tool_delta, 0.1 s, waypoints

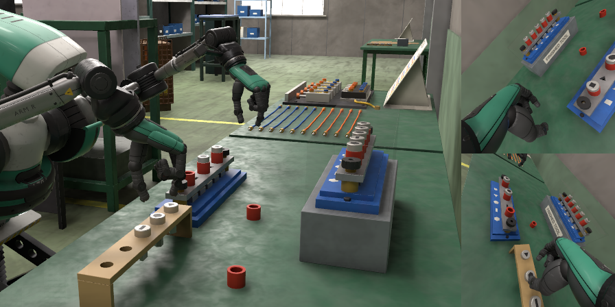R -118 300 874, -1 100 0, 85 1 53, 22, tips 15 21 124, 15 73 125, 6 43 74, -10 40 66, -21 40 59. L 48 274 1345, 0 100 -1, -78 0 62, 22, tips 15 -21 124, 15 -73 125, 7 -43 74, -10 -40 66, -21 -39 60. Base. Camera 410, 0 26 97, 100 0 0

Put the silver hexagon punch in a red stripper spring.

R490492510501500500501t500500500i500500500m500500500l500499501 L499500500499501499501t500500500i500500500m500500500r500500500l499499499 B500500500
